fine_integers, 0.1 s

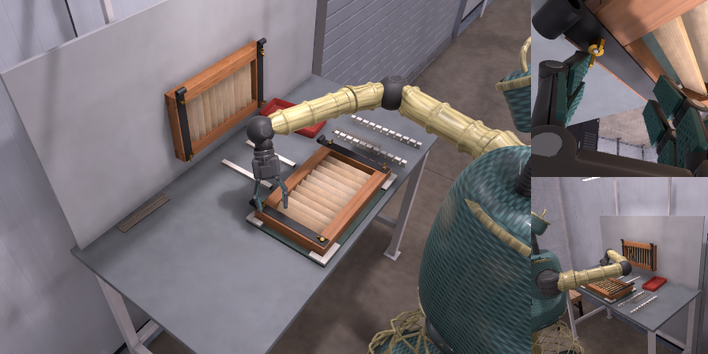R 614 239 85, -49 22 -85, -62 -77 16, 68. Base. Camera -108 896 1127, 55 -48 -69, -66 -75 0
61366,23930,8505,-27893,10563,8605,6816,0,0,0

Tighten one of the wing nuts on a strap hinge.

60840,21815,8561,-28044,10590,8803,6012,9,0,25
